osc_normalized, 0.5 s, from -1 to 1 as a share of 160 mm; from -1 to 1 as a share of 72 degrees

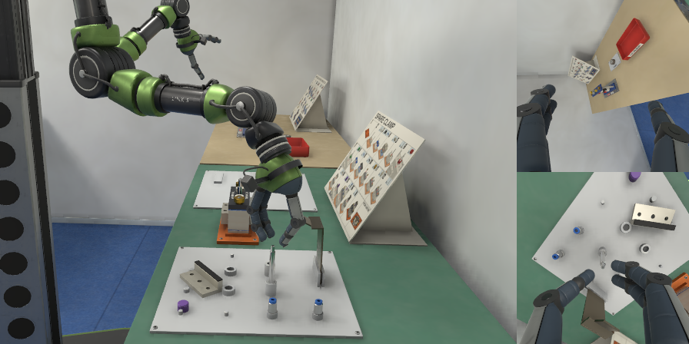R 418 -535 928, -1 1 -100, -56 83 1, 23, tips 0 -20 146, 12 20 146, -12 19 146. L 469 490 1189, 71 50 -50, -41 -28 -87, 126, tips 0 75 145, 12 -74 147, -12 -74 147. Base. Camera 160 -1295 1282, 27 92 -28, 96 -27 4

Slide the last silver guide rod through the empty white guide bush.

[0.001, 0.008, -0.116, -0.007, -0.003, -0.001, 0.63, 0.000, 0.000, 0.000, 0.000, 0.000, 0.000, 0.000, 0.000, 0.000, 0.000, 0.000, 0.000, 0.000, 0.000, 0.000, -1.00, 0.000, 0.000, 0.000, 0.000, 0.000, 0.000, 0.000, 0.000, 0.000, 0.000, 0.000, 0.000]
